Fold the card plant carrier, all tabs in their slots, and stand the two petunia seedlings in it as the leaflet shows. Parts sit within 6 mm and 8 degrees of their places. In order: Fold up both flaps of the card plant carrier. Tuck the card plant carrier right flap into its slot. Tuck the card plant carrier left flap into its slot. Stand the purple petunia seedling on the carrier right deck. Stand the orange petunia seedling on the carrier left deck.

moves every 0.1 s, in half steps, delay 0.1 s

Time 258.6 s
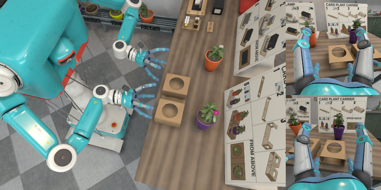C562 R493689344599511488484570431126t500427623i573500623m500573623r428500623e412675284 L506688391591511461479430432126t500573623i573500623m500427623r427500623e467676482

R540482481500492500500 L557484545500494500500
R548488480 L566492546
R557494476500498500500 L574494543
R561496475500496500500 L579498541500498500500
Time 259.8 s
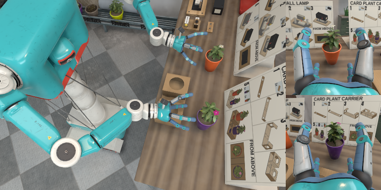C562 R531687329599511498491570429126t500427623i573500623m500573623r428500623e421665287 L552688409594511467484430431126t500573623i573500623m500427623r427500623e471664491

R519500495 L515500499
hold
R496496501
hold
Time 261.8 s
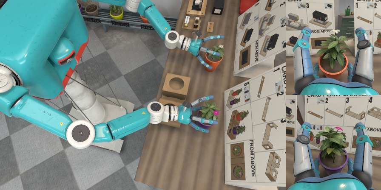C562 R549690327599511498491570429126t500427623i573500623m500573623r428500623e431665302 L569690405594511467484430431126t500573623i573500623m500427623r427500623e474664477

hold
Rm500499500r501500500
Rm500494502r506500502
Rm500493502r506500502
Rm500494502r506500502
Rm500495501r504500501
Rm500496500r503500500
Rm500496500r503500500
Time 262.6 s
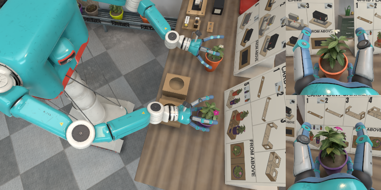C562 R549690327599511498491570429124t500427623i573500623m500565626r435500626e431665302 L569690405594511467484430431126t500573623i573500623m500427623r427500623e474664477

Rm500496500r503500500
Rm500495500r504500500
Rm500495500r504500500
Rm500495500r504500500
Rm500493500r506500500
Rm500492501r507500501 L498496501
Rm500490501r507500501
Rm500488501
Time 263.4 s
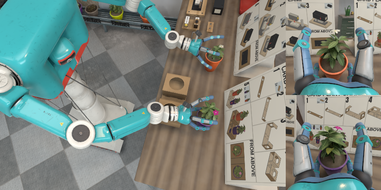C562 R549690327599511498491570429117t500427623i573500623m500558625r440500625e431665302 L569690405594511467484430431126t500573623i573500623m500427623r427500623e474664477

R496492501r507500501
Rr508500501
hold
hold
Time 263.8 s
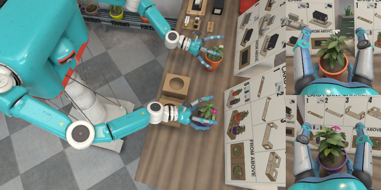C562 R549690327599511498491570429115t500427623i573500623m500555625r439500625e431665302 L569690405594511467484430431126t500573623i573500623m500427623r427500623e474664477

Lm500503500r502500500
Lm500508502r508500502
Lm500509502
Lm500509502r508500502
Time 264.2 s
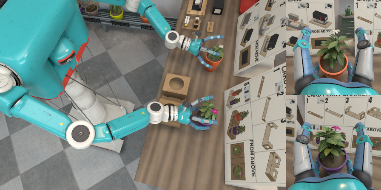C562 R549690327599511498491570429115t500427623i573500623m500555625r439500625e431665302 L569690405594511467484430431126t500573623i573500623m500432624r432500624e474664477

Lm500508501r507500501
Lm500507501r506500501
Lm500506500r505500500
L498496501m500508501r505500500
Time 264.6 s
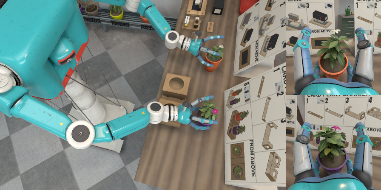C562 R549690327599511498491570429115t500427623i573500623m500555625r439500625e431665302 L569690405594511467484430431119t500572623i573500623m500440625r439500625e474664477

Lm500510501r506500500
Lm500512501r509500501
Lm500512501r512500501
hold
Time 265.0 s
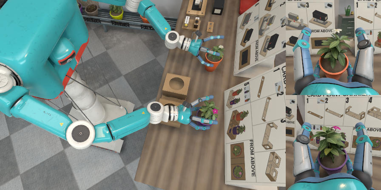C562 R549690327599511498491570429115t500427623i573500623m500555625r439500625e431665302 L569690405594511467484430431116t500572623i573500623m500443625r440500625e474664477

Lm500510501
hold
L496492501
hold
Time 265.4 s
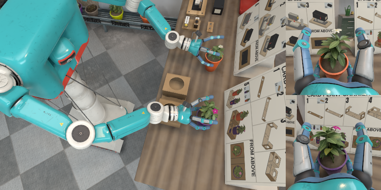C562 R549690327599511498491570429115t500427623i573500623m500555625r439500625e431665302 L569690405594511467484430431116t500572623i573500623m500443625r441500625e474664477

L498492501
hold
hold
hold
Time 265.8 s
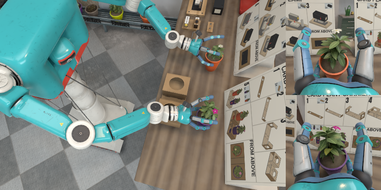C562 R549690327599511498491570429115t500427623i573500623m500555625r439500625e431665302 L569689405594511467484430431116t500572623i573500623m500443625r441500625e474664477

R498492501 L496492501
R499490503 L498490501
R498486501 L498488501
R496484501 L496486500
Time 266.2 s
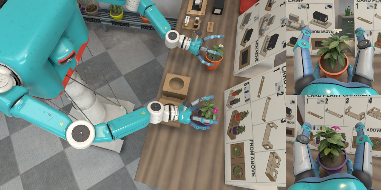C562 R549689327599511498491570429115t500427623i573500623m500555625r439500625e431664302 L569689405594511467484430431116t500572623i573500623m500443625r441500625e474664477

R496480501 L496482501
R496478501 L496480501
R497480499 L496480501
R497484499 L497480499
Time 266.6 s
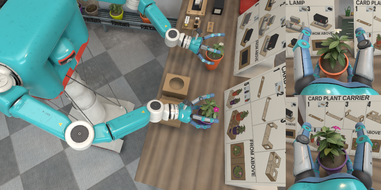C562 R549686327599511498491570429115t500427623i573500623m500555625r439500625e431663301 L569686405594511467484430431116t500572623i573500623m500443625r441500625e475662478

R498488501
hold
hold
L496494501
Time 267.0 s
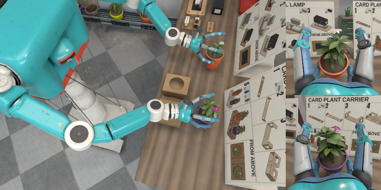C562 R549685327599511498491570429115t500427623i573500623m500555625r439500625e431661300 L569685405594511467484430431116t500572623i573500623m500443625r441500625e475661478

hold
R496492500
R496488501503500501500 L498490501
R498484501 L498482501
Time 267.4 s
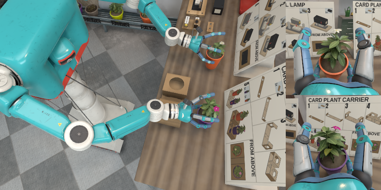C562 R549685327599511498491570430115t500427623i573500623m500555625r439500625e431661300 L569684405594511467484430431116t500572623i573500623m500443625r441500625e475661478

R497478499503500501500 L496474500498500501500
R495476498505500502500 L491470499496500501500
R490472497505500502500 L488468496
R487470499503500503500 L483468494498502501500
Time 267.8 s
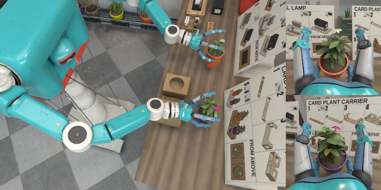C562 R549681327599513498490572432115t500427623i573500623m500555625r439500625e431659298 L568680405594511467484429432116t500572623i573500623m500443625r441500625e476659480

R482468504 L479468491
R479468508 L475468486500502500500
R476472509 L470472481500504500500
R471472509 L464474479
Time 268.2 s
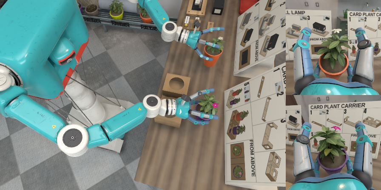C562 R545675328599514498489573432115t500427623i573500623m500555625r439500625e430654294 L564674402593512465483428432116t500572623i573500623m500443625r441500625e476655482

R467478510 L459480475500504500500
R464482511 L455484472500506500500
R460490513 L453490471499506498500
R457492516 L448492468499504498500
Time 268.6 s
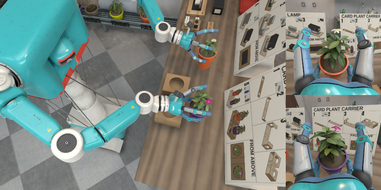C562 R538672330599514498489573433115t500427623i573500623m500555625r439500625e428652289 L555671396592512462481428433116t500572623i573500623m500443625r441500625e477654482

R456494514 L444494465500506500500
R456494514 L444492463500506500500
R454496515 L444492463500506500500
R455496517 L444494465500506500500
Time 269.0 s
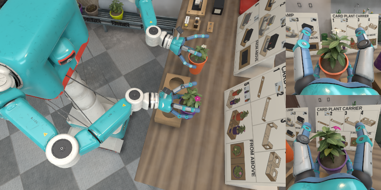C562 R529672333599514498489573433115t500427623i573500623m500555625r439500625e425652285 L543671389590511458478428434116t500572623i573500623m500443625r441500625e477655481

R456496514 L448494468500506500500
R459496515 L448496468
R463498514 L453498471500504500500
R467498510 L459500475500506500500
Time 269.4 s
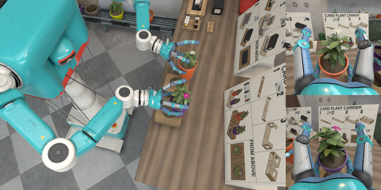C562 R520672337599514498489573433115t500427623i573500623m500555625r439500625e422653283 L532671382588512455476428435116t500572623i573500623m500443625r441500625e477656478

R470500511 L463502480
R474500510 L468502482499502498500
R479502508 L475500484499502498500
R485502506 L481500488
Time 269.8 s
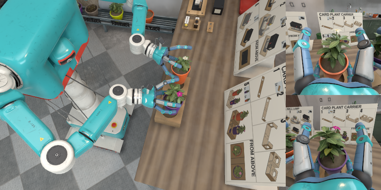C562 R514673339599514498489573433115t500427623i573500623m500555625r439500625e420654281 L525672377587511452474428435116t500572623i573500623m500443625r441500625e476658475

R488500507 L486500492500502500500
R489498506 L490500495
L493498498
hold
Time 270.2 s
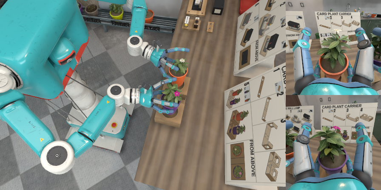C562 R512674340599514498489573433115t500427623i573500623m500555625r439500625e420655281 L523673375587511451473428436116t500572623i573500623m500443625r441500625e476659473

R498496501
hold
hold
hold
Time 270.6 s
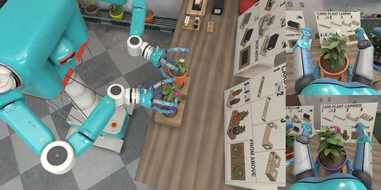C562 R512674340599514498489573433115t500427623i573500623m500555625r439500625e420655281 L522673375587511451473428436116t500572623i573500623m500443625r441500625e476659473

L496496501
R496496501 L496498501
hold
hold
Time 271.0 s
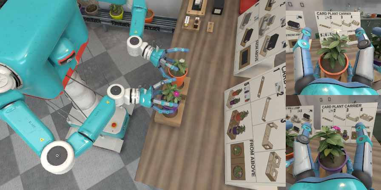C562 R512674340599514498489573433115t500427623i573500623m500555625r439500625e420655281 L522673375587511451473428436116t500572623i573500623m500443625r441500625e476659473

R497496499
hold
L498496501
R498500501 L499500503
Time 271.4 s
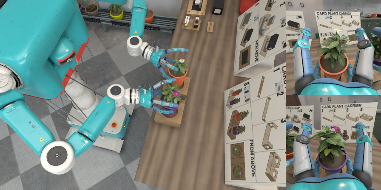C562 R512674340599514498489573433115t500427623i573500623m500555625r439500625e420655281 L522673375587511451473428436116t500572623i573500623m500443625r441500625e476659473

R500504500 L499504503
R498508501 L499508503
R498512501 L498512501
R498516501 L498516501
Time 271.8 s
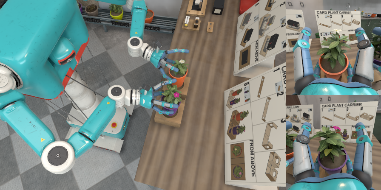C562 R513676339599514498489573432115t500427623i573500623m500555625r439500625e420656281 L523675376587511451473428436116t500572623i573500623m500443625r441500625e476660474

R498518501 L496516501
R497518499 L496516501
R497518499 L496516501
R496518501 L496516501
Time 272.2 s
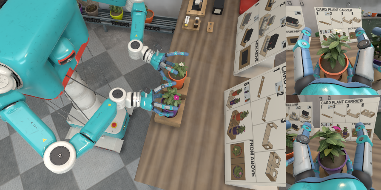C562 R513681339599514498489573432115t500427623i573500623m500555625r439500625e419659282 L523680376587511451473428436116t500572623i573500623m500443625r441500625e475663473

R496516501 L496516501
R498514501 L498516501
R498514501 L498514501
R496512501 L498514501
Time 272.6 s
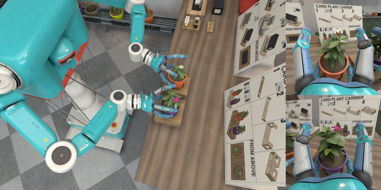C562 R513686339599514498489573433115t500427623i573500623m500555625r439500625e419662283 L523684376587511451473428436116t500572623i573500623m500443625r441500625e474665473

R496510501 L498512501
R498508501 L498508501
R498504501 L498504501
R496500501 L498502501
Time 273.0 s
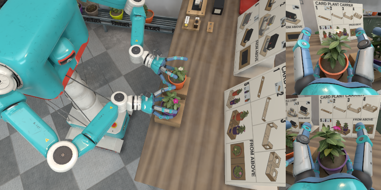C562 R513689339599514498489573433115t500427623i573500623m500555625r439500625e418664283 L523688376587511451473428436116t500572623i573500623m500443625r441500625e473667473

R496500501
hold
hold
hold
